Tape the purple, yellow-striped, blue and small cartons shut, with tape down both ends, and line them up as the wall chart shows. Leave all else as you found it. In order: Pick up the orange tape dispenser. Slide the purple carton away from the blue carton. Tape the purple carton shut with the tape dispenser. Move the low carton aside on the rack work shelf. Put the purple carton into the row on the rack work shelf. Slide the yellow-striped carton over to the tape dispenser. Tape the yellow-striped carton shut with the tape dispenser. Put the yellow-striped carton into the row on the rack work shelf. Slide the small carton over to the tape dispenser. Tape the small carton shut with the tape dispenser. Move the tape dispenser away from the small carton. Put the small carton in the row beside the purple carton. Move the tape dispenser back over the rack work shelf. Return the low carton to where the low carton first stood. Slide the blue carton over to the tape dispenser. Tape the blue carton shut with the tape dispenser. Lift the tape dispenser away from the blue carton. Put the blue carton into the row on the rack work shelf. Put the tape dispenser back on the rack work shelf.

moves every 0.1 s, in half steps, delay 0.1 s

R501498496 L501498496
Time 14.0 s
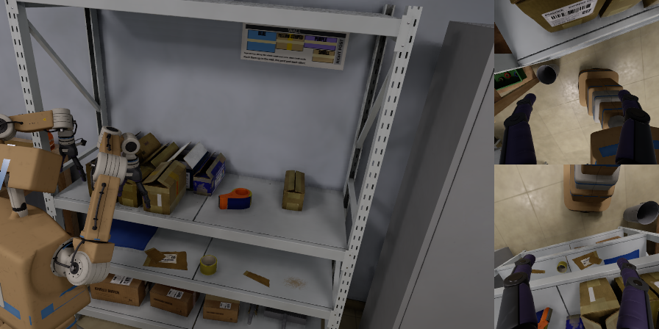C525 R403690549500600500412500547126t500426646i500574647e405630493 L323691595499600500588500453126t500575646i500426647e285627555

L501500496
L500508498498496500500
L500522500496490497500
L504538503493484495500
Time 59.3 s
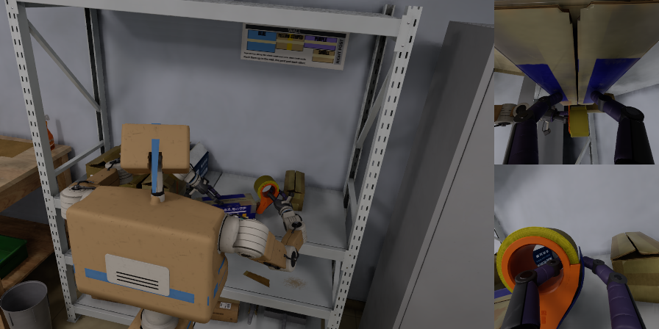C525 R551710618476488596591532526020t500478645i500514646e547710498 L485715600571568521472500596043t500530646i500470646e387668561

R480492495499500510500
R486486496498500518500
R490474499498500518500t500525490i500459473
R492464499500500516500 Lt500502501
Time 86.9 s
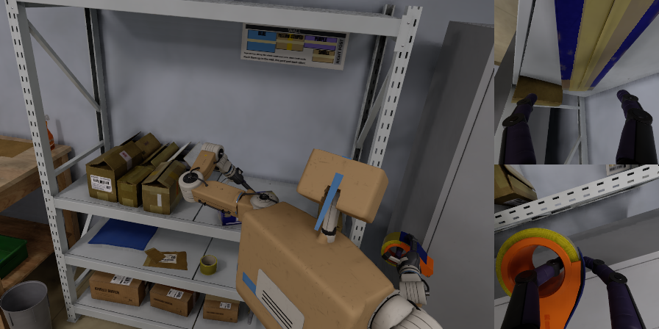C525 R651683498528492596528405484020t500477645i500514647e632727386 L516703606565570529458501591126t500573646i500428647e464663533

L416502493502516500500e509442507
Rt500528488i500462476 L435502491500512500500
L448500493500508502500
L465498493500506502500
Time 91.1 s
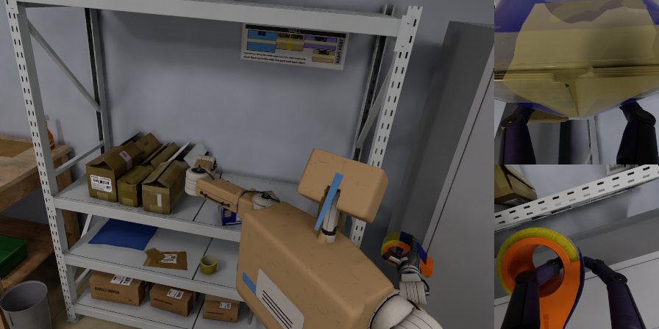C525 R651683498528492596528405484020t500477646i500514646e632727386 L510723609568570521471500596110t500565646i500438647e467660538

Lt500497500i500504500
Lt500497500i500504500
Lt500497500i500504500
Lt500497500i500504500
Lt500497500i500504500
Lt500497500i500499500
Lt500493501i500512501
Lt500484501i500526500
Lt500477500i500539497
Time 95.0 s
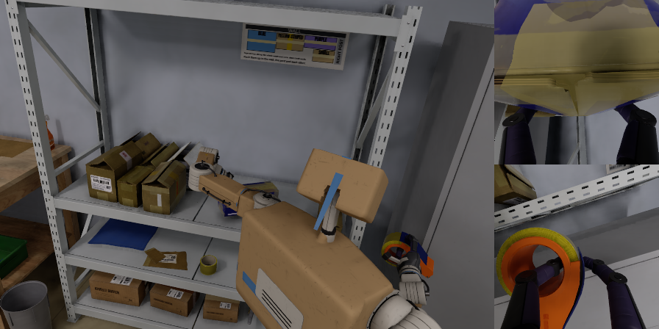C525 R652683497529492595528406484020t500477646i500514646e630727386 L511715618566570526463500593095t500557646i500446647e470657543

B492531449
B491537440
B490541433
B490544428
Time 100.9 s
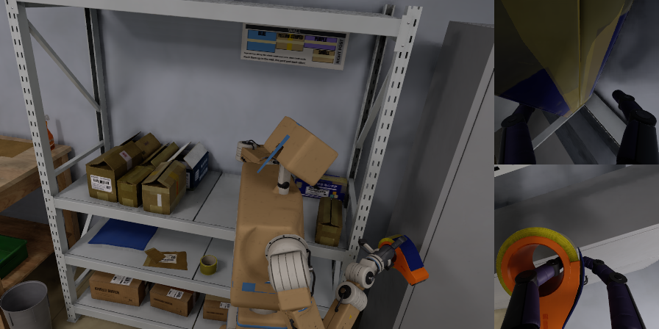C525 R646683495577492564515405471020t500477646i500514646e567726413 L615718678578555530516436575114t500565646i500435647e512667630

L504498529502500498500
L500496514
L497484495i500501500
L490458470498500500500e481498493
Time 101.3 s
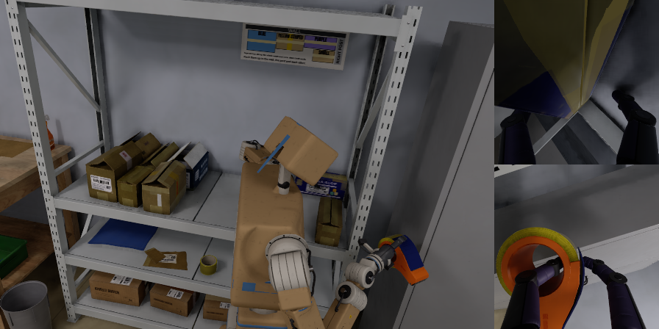C525 R646683495577492564515405471020t500477646i500514646e567726413 L616718684579553531516434573115t500565646i500433647e516667631

L488430454494500501500e473490490
L489406464492500503500
L495410481490500503500
L497446492
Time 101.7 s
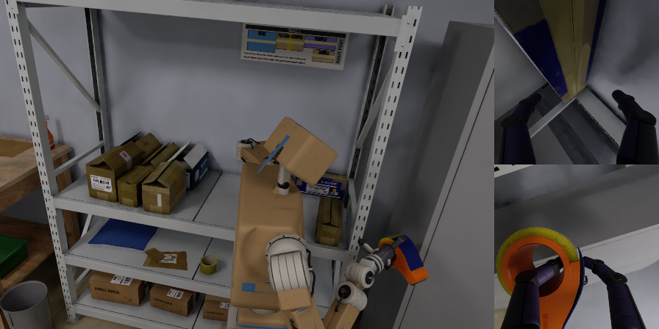C525 R646683495577492564515405471020t500477646i500514646e567727413 L615705678579554530515436575113t500565646i500435647e511664629

hold
L498496498
Rt500528488i500462475
L500482484495496495500t500509500i500490500
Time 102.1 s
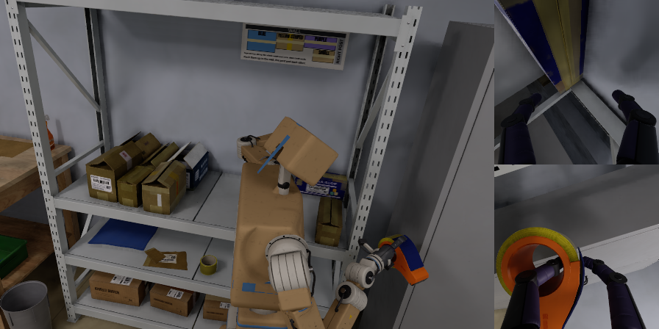C525 R646683495577492564515405471020t500477646i500514646e567727413 L615699677578556528516439577113t500565646i500435647e512662630

L504448454482482485500t500520493i500479493
L506418428469472478500t500519493
L505406420465468475500e492504497
L507406418463468473500t500505497
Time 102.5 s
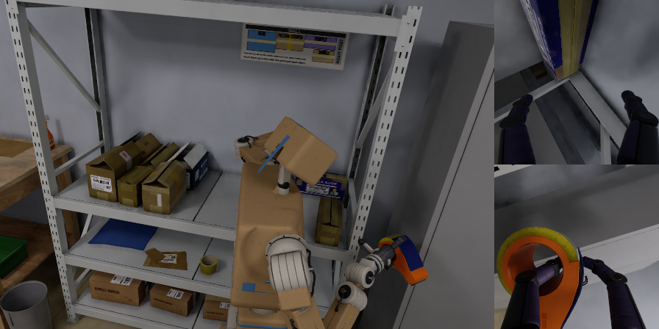C525 R646683495577492564515405471020t500477646i500513646e567727413 L616690669580552530501448585126t500582641i500419643e509662629

L509406418463466473500t500502499
L509420422465468475500t500499500
L508440426462468481500t500499500
L506478438461468491500e552444517
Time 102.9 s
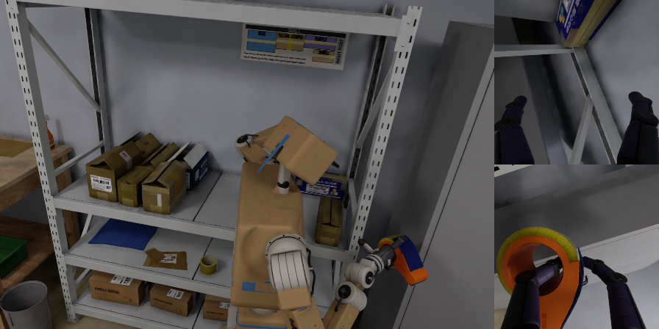C525 R646683495577492564515405471020t500477646i500513646e566726413 L618672652581545538472473592126t500587639i500415640e512659630

L506534458459472506500e545434508
L504562474462478513500e536448503
L500542486479488509500e520476503
L497512494494496503500e508492501
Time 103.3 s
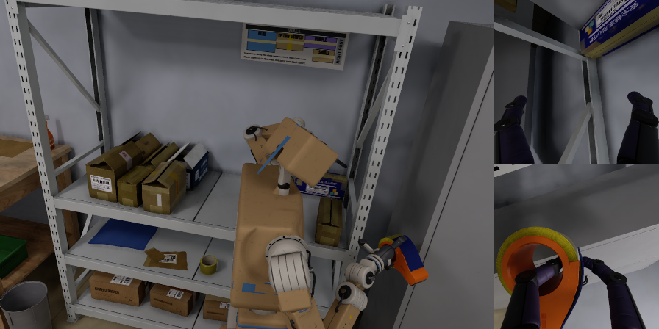C525 R646683495577492564515405471020t500477646i500513646e567727414 L619676643572556540452499588126t500586639i500414640e521648632

hold
hold
B500497500
B498487500
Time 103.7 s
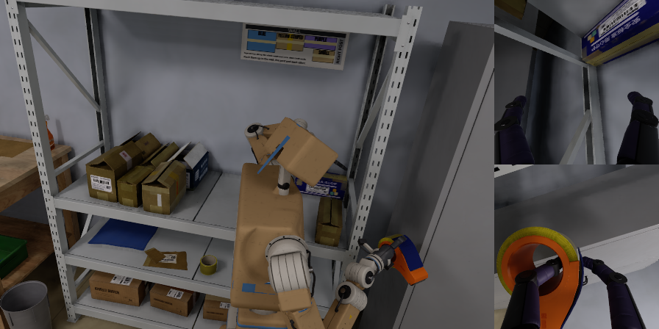C525 R646683495577492564515405471020t500477646i500513646e567727414 L619678643571558540451501587126t500586639i500414640e522647632

B495473500
L495490489 B493464500
B493465500
Ri500463477 B495476500
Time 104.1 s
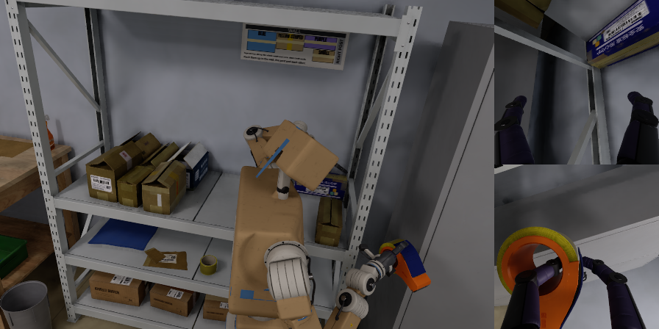C525 R644683485577492564515405471020t500477646i500513646e565727403 L617678633571558540451501587126t500586639i500414640e520647623

B497490502
B495498509
B490500519
B483500530
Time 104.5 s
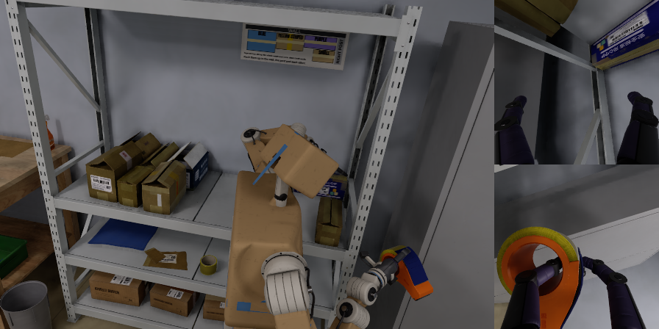C525 R642683481576492565515405471020t500477646i500513646e564727398 L614678628570559540450501586126t500586639i500414640e516647616

B477500541
B473500550
B468499558
B463498566
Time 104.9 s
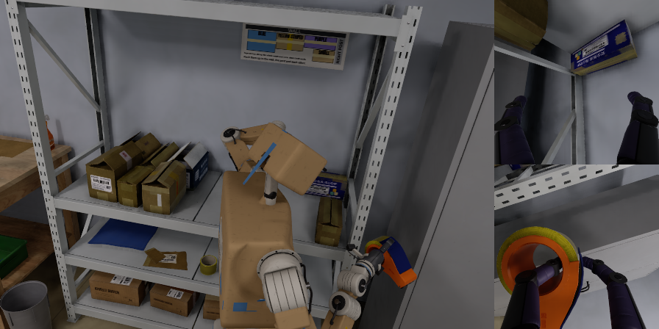C525 R631683493568492573518405473020t500477646i500513646e564727402 L587678636566558548440501580126t500586639i500414640e491647613

B461498572
B459498576
B456498580
B455497581
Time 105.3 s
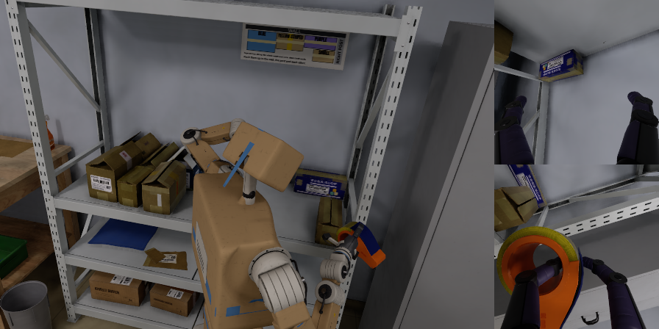C525 R610683512551492585523405477020t500477646i500513646e562727409 L536678643554558561425501566126t500586639i500414640e448647601

B456497579
B456497580
B459498575
B461498571
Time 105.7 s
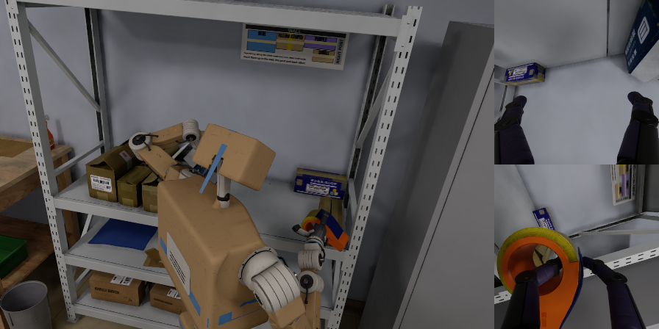C525 R577683529527492596529405484020t500477646i500513646e558727419 L471678636536558573410501544126t500586639i500414640e392647569

B464498565
B469499556
B473499549
B479499539
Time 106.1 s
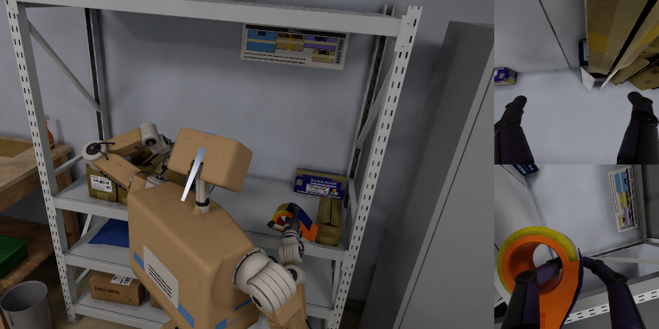C525 R554683536511492599531405489020t500477646i500513646e555727422 L433678623524558578404501528126t500586639i500414640e370647548

B484499529
B490500518
hold
hold
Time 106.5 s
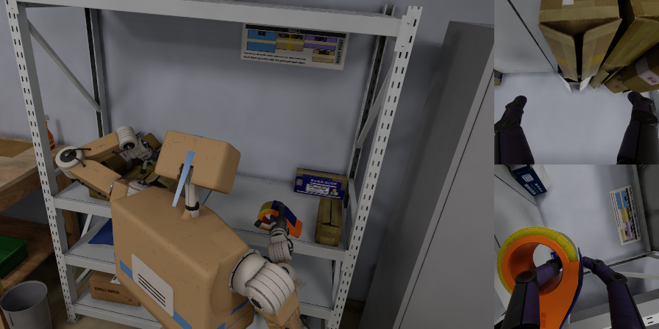C525 R542683537502492600532405492020t500477646i500513646e553727425 L413678613517558580402501520126t500586639i500414640e357647533

hold
hold
hold
hold
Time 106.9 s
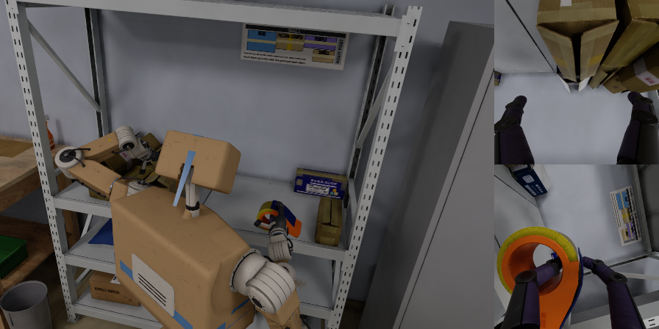C525 R542683538501492600532405492020t500477646i500513646e553727425 L413678614516558580402501519126t500586639i500414640e357647533

hold
hold
hold
L501500496
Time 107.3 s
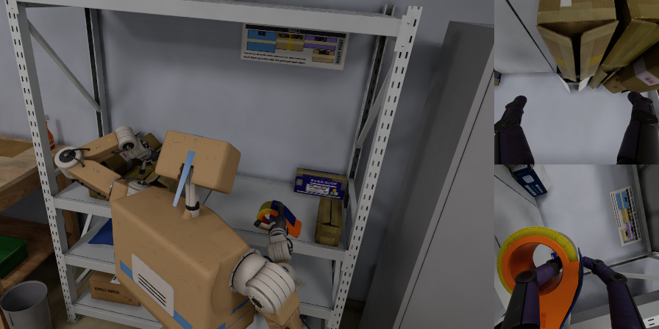C525 R542683538501492600532405492020t500477646i500513646e553727425 L413678614516558580402501519126t500586639i500414640e357647533

L499516496492500503500e503490505
L498534498483498504500e507480509
L498540498481498503500e511478512
L498534498485500504500e511482510
